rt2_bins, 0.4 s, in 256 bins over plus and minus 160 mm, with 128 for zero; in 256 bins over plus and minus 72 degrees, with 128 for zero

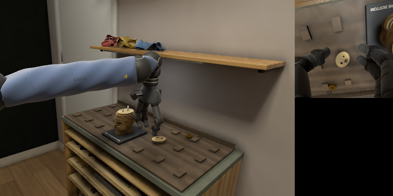R 883 -575 91, 1 0 -100, 46 89 0, 61, tips 0 -42 176, 15 41 178, -15 41 178. Base. Camera 199 -953 441, 83 48 -28, 51 -86 4

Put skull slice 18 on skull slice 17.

0 151 112 100 128 128 113 152 128 128 128 128 128 128 128 128 128 128 128 128
